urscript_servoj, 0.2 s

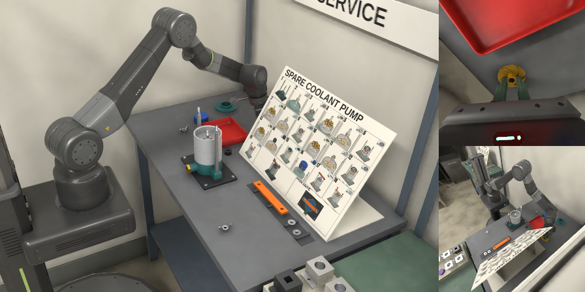R joints -17 64 58 -9 49 43, 747 112 22, 20 -7 -98, 34 94 0, 20. Torso joints 466. Base. Camera -43 -1059 873, 38 74 -55, 89 -46 0
servoj([-0.2945, 1.1101, 1.0053, -0.1658, 0.8611, 0.7437])
rq_move(208)
set_torso([0.466])
set_base([0.000, 0.000, 0.0000])

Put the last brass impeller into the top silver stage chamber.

rq_move(254)
